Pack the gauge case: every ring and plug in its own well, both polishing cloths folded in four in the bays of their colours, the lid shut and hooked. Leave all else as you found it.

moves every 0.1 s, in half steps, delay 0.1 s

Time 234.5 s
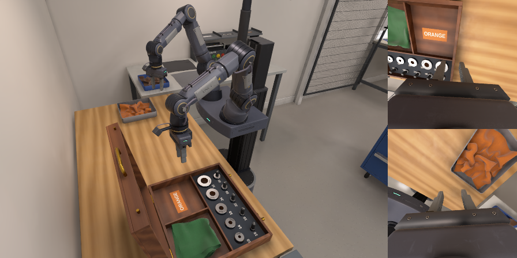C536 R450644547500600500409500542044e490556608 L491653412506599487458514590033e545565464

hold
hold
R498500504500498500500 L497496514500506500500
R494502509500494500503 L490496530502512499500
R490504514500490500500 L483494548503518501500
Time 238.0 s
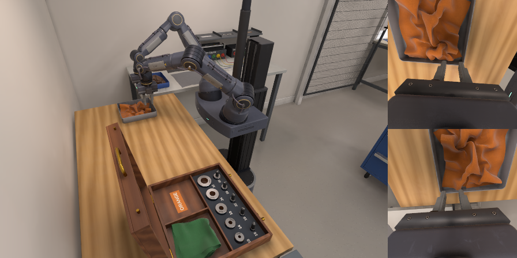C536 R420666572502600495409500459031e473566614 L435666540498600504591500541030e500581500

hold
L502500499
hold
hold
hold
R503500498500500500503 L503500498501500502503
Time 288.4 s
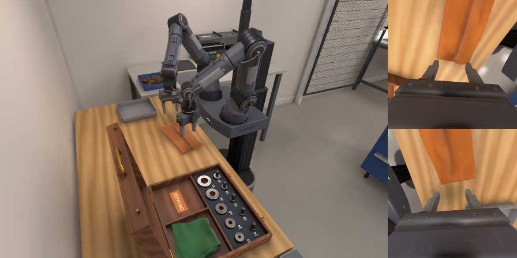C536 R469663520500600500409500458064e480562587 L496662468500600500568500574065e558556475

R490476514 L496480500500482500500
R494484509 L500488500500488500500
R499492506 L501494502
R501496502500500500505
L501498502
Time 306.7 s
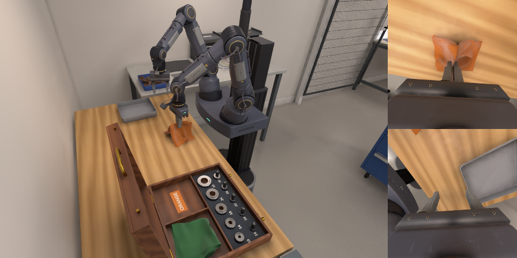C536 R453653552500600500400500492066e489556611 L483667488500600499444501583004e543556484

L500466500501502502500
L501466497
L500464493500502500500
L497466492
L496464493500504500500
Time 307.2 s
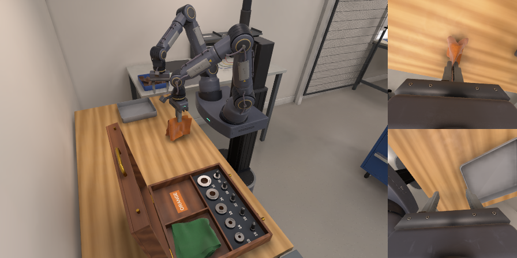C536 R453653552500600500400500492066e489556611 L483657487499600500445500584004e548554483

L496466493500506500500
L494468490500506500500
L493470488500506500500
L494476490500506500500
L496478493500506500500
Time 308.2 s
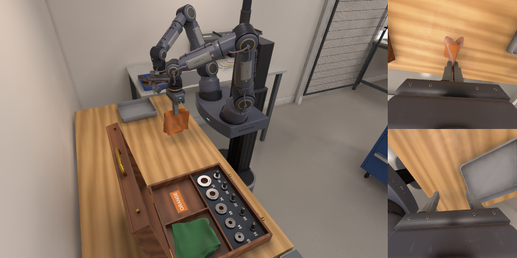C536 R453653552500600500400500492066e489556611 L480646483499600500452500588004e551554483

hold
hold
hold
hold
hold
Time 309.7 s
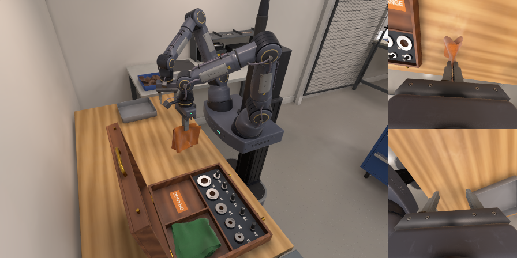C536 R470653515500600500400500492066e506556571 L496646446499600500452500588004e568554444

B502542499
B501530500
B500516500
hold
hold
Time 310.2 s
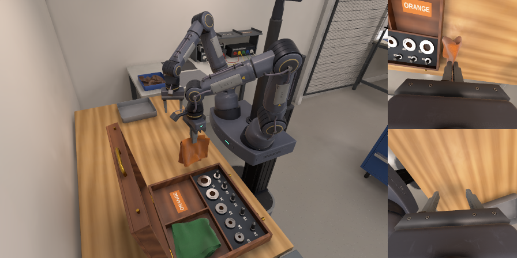C536 R476652500500600500400500492066e512556559 L502646431499600500452499588004e574554431

hold
hold
hold
hold
hold
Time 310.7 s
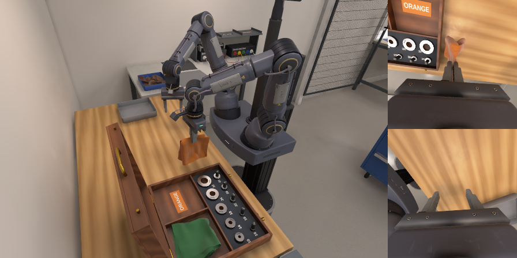C536 R476653500500600500400500492066e512556559 L502646432500600500452500588004e574554431

hold
hold
hold
hold
hold
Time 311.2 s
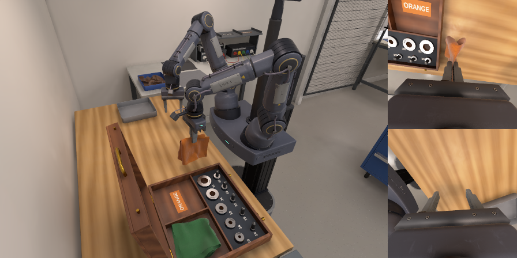C536 R476653500500600500400500492066e512556559 L502646432500600500452500588004e573554431

hold
hold
hold
hold
hold
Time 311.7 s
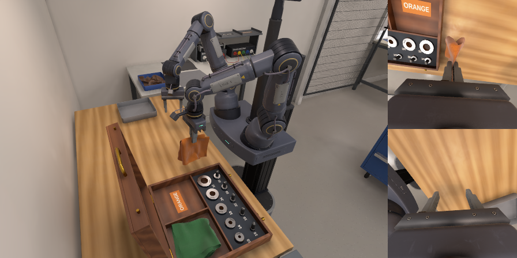C536 R476653500500600500400500492066e512556559 L502646432500600500452500588004e573554431

hold
hold
hold
hold
hold
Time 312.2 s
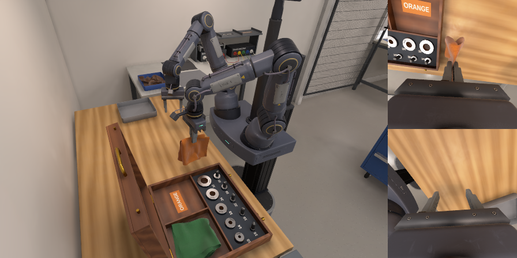C536 R476653500500600500400500492066e512556559 L502646432500600500452500588004e573554431

hold
hold
hold
L493498497
L486500492
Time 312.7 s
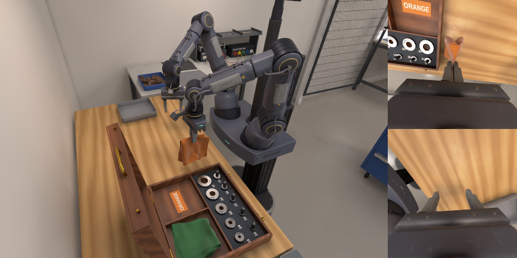C536 R476653500500600500400500492066e512556559 L502646432500600500452500588004e573554431

L478502488500502500500
L469502484
L461502479500502500500
L456502475500504500500
L454502475
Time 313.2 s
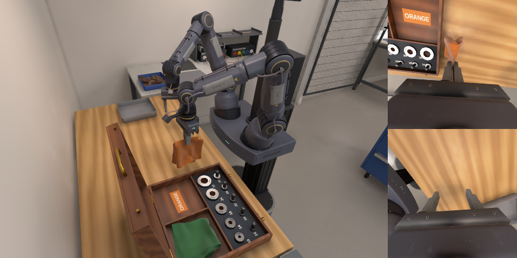C536 R476653500500600500400500492066e512556559 L494646428500600500454500589004e566556430

L455504476498502501500
L457506477499502503500
L457508477501504502500
L457516477503504501500
L461524479504502502500
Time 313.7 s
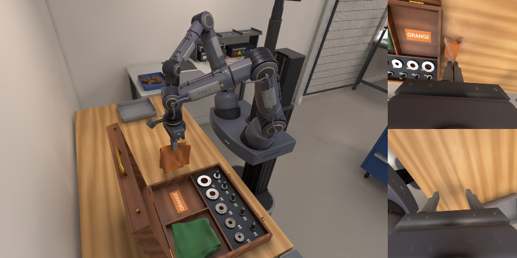C536 R476653500500600500400500492066e512556559 L481648421500600501456499590004e554561428

L471526483505502504500
L480526487
L489520493502502503500
L493512497
L497506499
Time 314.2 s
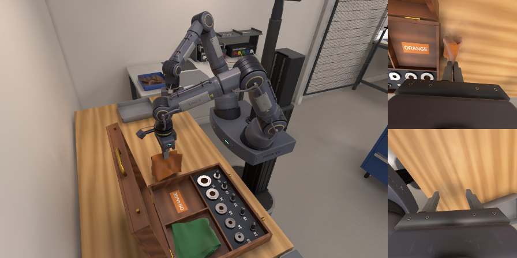C536 R476653500500600500400500492066e512556559 L473655416498600504458495591004e547567425

hold
hold
hold
hold
hold
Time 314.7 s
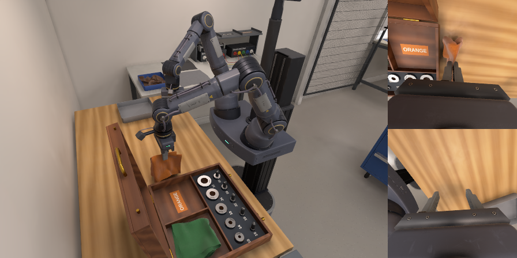C536 R476653500500600500400500492066e512556559 L473656416497600504459495591004e546567425

L502498499
hold
L503498501
L503498501
hold
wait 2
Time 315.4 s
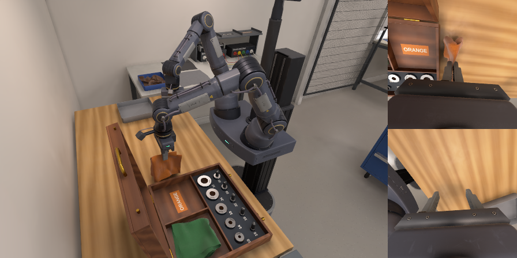C536 R476653500500600500400500492066e512556559 L473656416497600504458495591004e546567425

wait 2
L503500498503500501500
L506502494507500503500
L508504486509500504500
L510506482510500505500
L512506478514500508500
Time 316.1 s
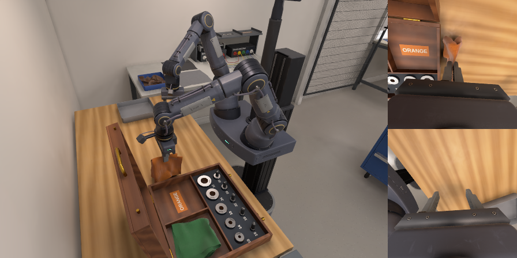C536 R476653500500600500400500492066e512556559 L474657414495599510459489590004e547568423

L513506475517500508500
L514506473516500507500
L515506474514500508500
L516506476514500508500
L514506477516500507500
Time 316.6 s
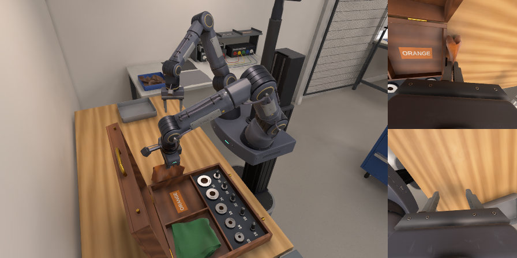C536 R476653500500600500400500492066e512556559 L478659406488596525460472587004e553570413

L512508478516500507500
L512510478514500508500
L513512475513500506500
L513512475510500505500
L512512478510500505500
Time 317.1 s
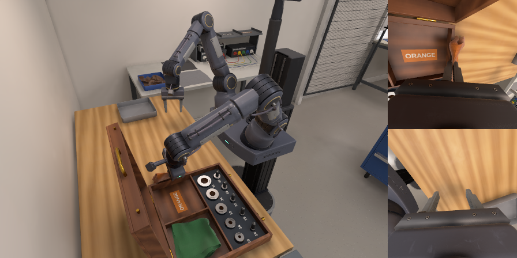C536 R476653500500600500400500492066e512556559 L480662400483591537462460583004e555574407

L512512478511500507500
L512512478510500505500
L512512478510500505500
L512512478510500505500
L512514478510500505500
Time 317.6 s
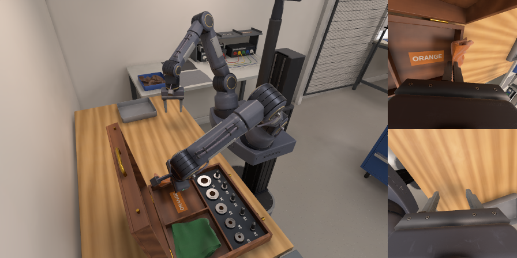C536 R476653500500600500400500492066e512556559 L483666393478586546464449578004e557579401

L512514478509500504500
L514514477509500504500
L513514475509500504500
L511514476509500504500
L511516476508500505500
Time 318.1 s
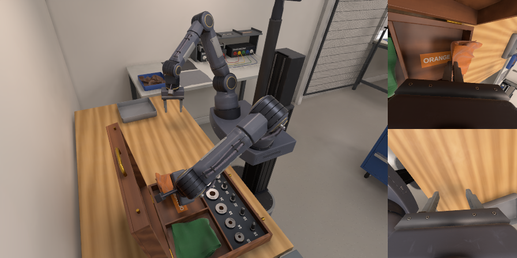C536 R476653500500600500400500492066e512556559 L486670386475581554466441573004e559586395

L512516478508500505500
L512516478508500505500
L513516480507500503500
L512516478507500503500
L513514480507500503500
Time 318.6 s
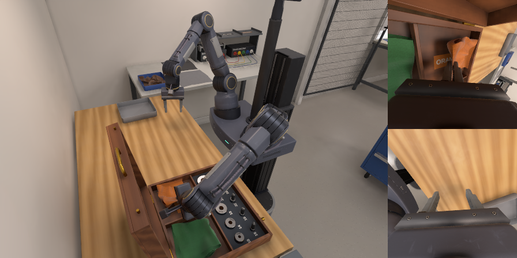C536 R476653500500600500400500492066e512556559 L490675380473575560469434569004e559593389

L512514481507500503500
L509512485505500504500
L506508491
L504504495
L502500499500500500500
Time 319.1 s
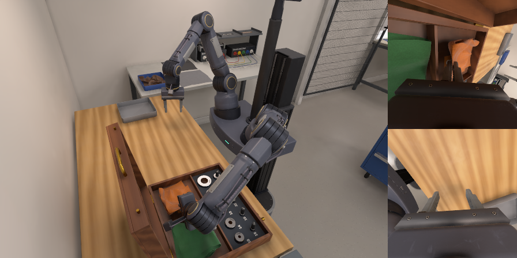C536 R476653500500600500400500492066e512556559 L492679375471572563470431566004e560600386

hold
L501498502
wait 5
L499498503
hold
hold
hold
L503498501
L504498500
L505496497
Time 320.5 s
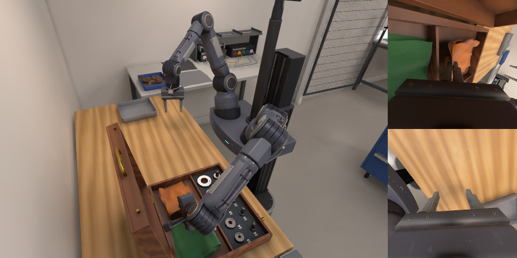C536 R476653500500600500400500492066e512556559 L492679375471572563470431566004e560600386

L506496494499500498500
L507498493
L505498497
L503498498498500501500
hold
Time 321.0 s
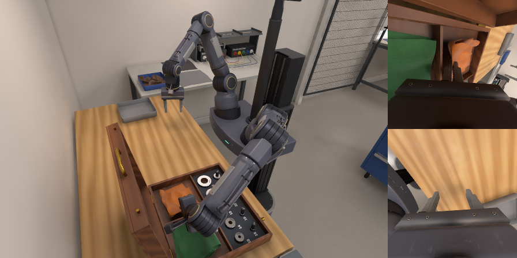C536 R476653500500600500400500492066e512556559 L493679373471573563470431566004e560600385

hold
L500496504500500500506
L500494504500500500514
L499492506
L499492506
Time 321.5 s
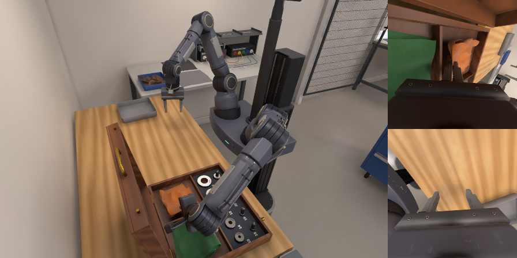C536 R476653500500600500400500492066e512556559 L493678373471573562470432566004e560600386

L499496506
hold
hold
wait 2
L505490497
L508482490
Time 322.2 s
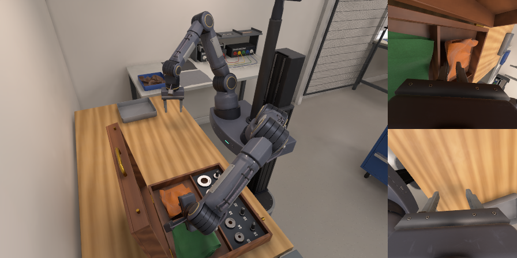C536 R476653500500600500400500492066e512556559 L493678374471573562470431566018e560600386

L510474482
L514468477499500498500
L517462478492500495500
L518460484484500493500
L521462499478500490500
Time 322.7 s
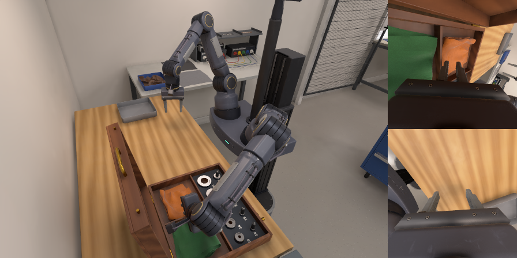C536 R476653500500600500400500492066e512556559 L496671368472575560469434568018e561597386

L521464511471500487500
L523468514467500485500
L522468512469500484500
L522468510469500484500
L522468510467500485500
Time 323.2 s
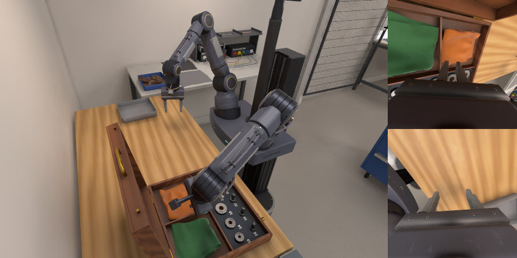C536 R476653500500600500400500492066e512556559 L502661370483592535462461584018e566576400

L524466511467500485500
L524464511469500484500
L521466511473500486500
L517472508476500489500
L513480506481500493500
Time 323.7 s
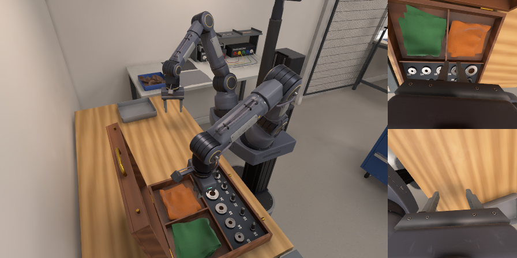C536 R476653500500600500400500492066e512556559 L507653372495599510459489590018e569566410

L508488505490500495500
L504494502495500496500
hold
hold
L500492500498506501500
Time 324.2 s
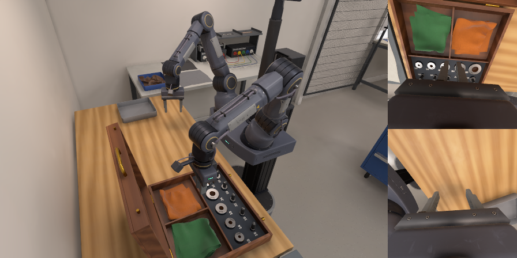C536 R476653500500600500400500492066e512556559 L509650373500600500458500591018e570563413

L496482498496512505504
L495470496493518507500
L494460494489524509500
L491452494487528510500
L489450493486530508503
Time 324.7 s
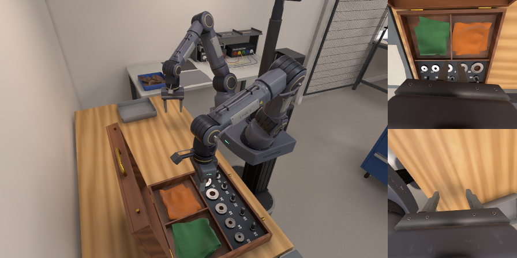C536 R476653500500600500400500492066e512556559 L507644371495600495471503596018e573561415

L487448491485532510500
L489448493486532511500
L488446496487530510500
L488446496487530510503
L488448496486532511500
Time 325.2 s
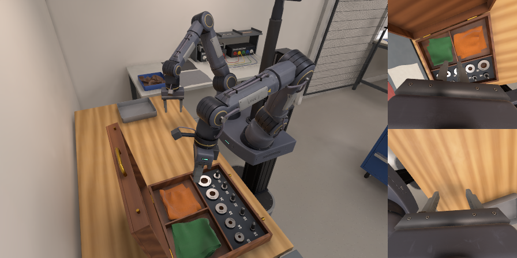C536 R476653500500600500400500492066e512556559 L503628369481597485502516599021e581558419

L487448494486532511504
L485446495486532511500
L485446495486532511500
L487446494486530511500
L484448493486530511500
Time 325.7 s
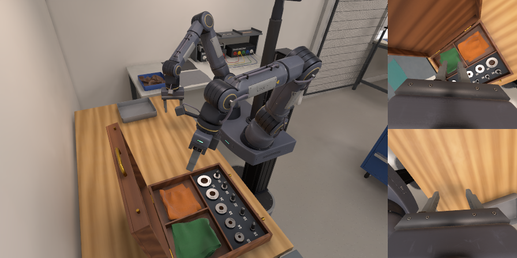C536 R476653500500600500400500492066e512556559 L499614367466592480529530591025e586557421

L478450490483530511504
L469450484479528511500
L458456479477524512497
L451460474474522511500
L448460473474522511500
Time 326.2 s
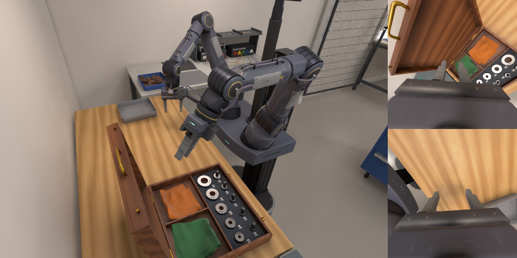C536 R476653500500600500400500492066e512556559 L492602363452584476546548575029e585557420

L446458475472522513500
L447460472472520513500
L445462473472520513500
L445462476472522513500
L447460476474522511500
